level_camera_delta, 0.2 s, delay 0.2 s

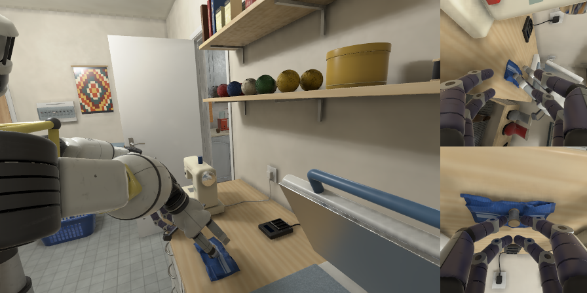R -46 541 745, 47 84 27, -50 0 87, 31, tips 29 -27 235, 29 29 234, -29 12 234, -29 -15 234. L -209 487 881, 78 47 -41, 40 -88 -24, 101, tips 29 63 234, 29 -64 235, -29 -63 235, -29 63 234. Camera 592, -1 21 98, 100 6 0

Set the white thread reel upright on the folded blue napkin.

R500500500500500500527t500486500i500512500m500529500r500475500 L500500500500500500499t500500500i500500500r500500500
